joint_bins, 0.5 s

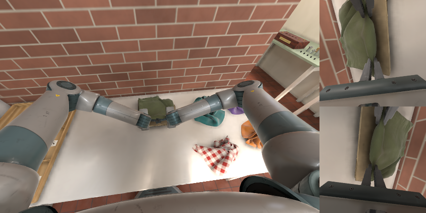R joints 71 29 -116 110 21 -71 17, 605 -121 851, 58 0 -81, 81 0 58, 10. L joints 77 15 -124 105 27 -71 28, 608 39 851, 59 0 -81, -81 -1 -59, 9. Torso joints 845. Base. Head -7 51. Camera 132 -9 1564, 63 -7 -78, -11 -99 0

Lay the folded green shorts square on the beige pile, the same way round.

132 129 130 130 139 129 124 49 133 129 130 131 138 130 124 48 130 128 128 128 128 128
